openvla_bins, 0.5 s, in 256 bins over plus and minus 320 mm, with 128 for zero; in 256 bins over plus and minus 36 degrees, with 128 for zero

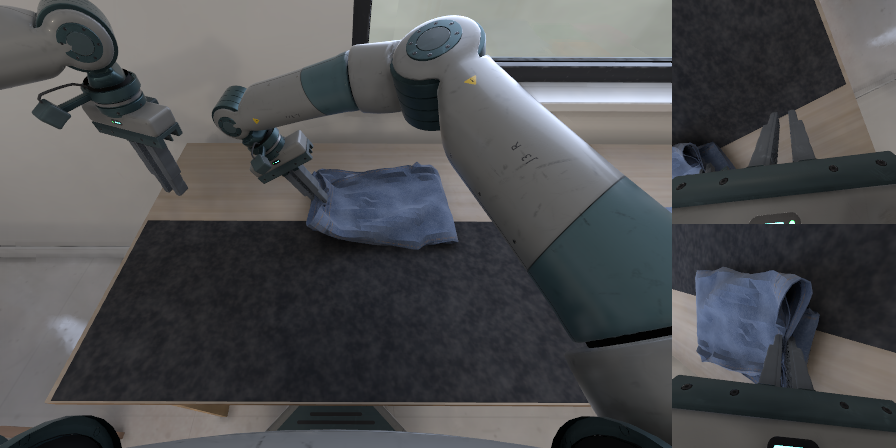R -39 -63 671, 53 52 67, -85 33 42, 7. L -316 -75 546, 0 62 79, -94 -27 21, 16. Base. Head 0 52. Camera 555, 0 -62 -79

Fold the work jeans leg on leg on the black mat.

117 134 133 127 142 118 13 128 128 128 128 128 128 32 128 128 128 128 128
